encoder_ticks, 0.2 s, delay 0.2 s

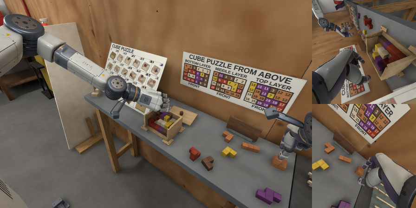R joints 80 50 -83 77 68 -55 28, 699 -327 103, 0 0 -100, 100 6 0, 20, tips 15 23 124, 15 71 126, 6 44 74, -10 40 66, -21 39 60. L joints 105 41 -131 107 -15 -19 46, 637 107 115, 86 1 -51, 1 100 3, 29, tips 14 -17 124, 15 -77 126, 7 -44 74, -10 -40 66, -21 -39 59. Torso joints 705. Camera 198 -224 516, 62 53 -59, 65 -76 0
2963,2618,1106,2922,2818,1422,2370,20,15,23,124,15,71,126,6,44,74,-10,40,66,-21,39,60,3243,2515,558,3269,1876,1827,2569,29,14,-17,124,15,-77,126,7,-44,74,-10,-40,66,-21,-39,59,705

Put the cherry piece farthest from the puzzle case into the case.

2928,2555,1111,2793,2814,1474,2335,20,15,22,124,15,72,125,6,43,74,-10,40,66,-21,39,60,3243,2515,559,3270,1875,1827,2569,29,15,-16,124,15,-77,126,7,-44,74,-10,-40,65,-21,-39,59,705
